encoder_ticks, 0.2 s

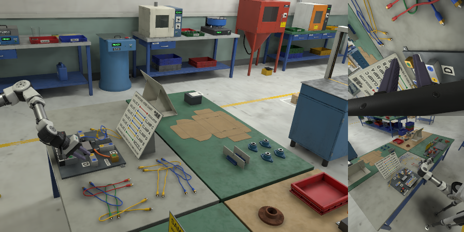R joints -20 109 103 103 -59 -77 2, 833 -225 170, 70 11 -70, -71 10 -70, 26. Torso joints 631. Base. Camera 759 -1545 1003, 34 84 -43, 93 -35 5
1819,3284,3219,3223,1376,1173,2069,26,631,0,0,2048

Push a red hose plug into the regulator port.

1853,3293,3249,3185,1377,1195,2167,26,631,0,0,2048
